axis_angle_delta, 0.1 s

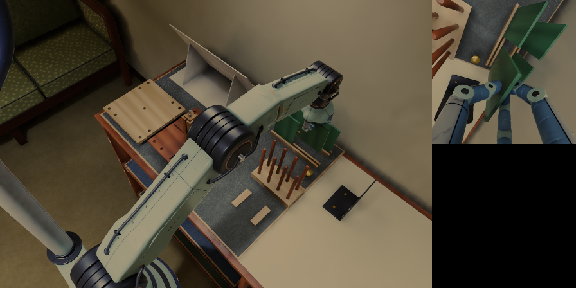R 721 -16 1070, 30 0 -96, 96 0 30, 0, tips 0 -12 146, 5 4 146, -4 4 146. Base. Camera 62 -248 1876, 38 40 -83, 73 -69 0

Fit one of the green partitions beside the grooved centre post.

position: -3.2 0.6 4.5; rotation: -0.03 1.00 0.00 2.1; gripper: 3.4; thumb: 0.0 2.7 -1.8; index: -3.1 -1.8 -3.0; middle: 3.1 -1.9 -3.1
base: 0.0 0.0 0.0
